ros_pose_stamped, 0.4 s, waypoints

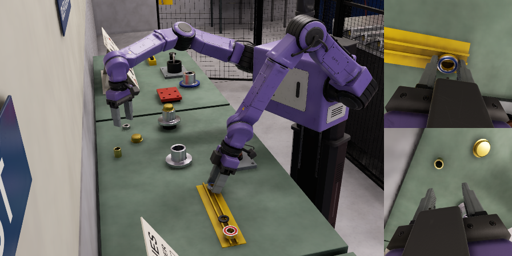R 623 -324 151, 0 0 -100, -94 -35 0, 55. L 519 66 22, 36 -16 -92, -41 -91 0, 41. Base. Camera 1215 911 766, -53 -73 -44, -80 60 -4
right_pose: {position: {x: 0.6230, y: -0.3240, z: 0.1511}, orientation: {x: -0.822, y: 0.569, z: 0.003, w: 0.001}}
right_gripper: {position: 0.0550}
left_pose: {position: {x: 0.5193, y: 0.0663, z: 0.0220}, orientation: {x: 0.957, y: -0.206, z: 0.198, w: 0.042}}
left_gripper: {position: 0.0407}
base: {forward: 0.0000, left: 0.0000, turn_left: 0.000}

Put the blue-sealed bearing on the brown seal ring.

right_pose: {position: {x: 0.6231, y: -0.3240, z: 0.1510}, orientation: {x: -0.822, y: 0.569, z: 0.003, w: 0.001}}
left_pose: {position: {x: 0.5111, y: 0.0693, z: 0.0419}, orientation: {x: 0.957, y: -0.208, z: 0.196, w: 0.039}}
left_gripper: {position: 0.0308}
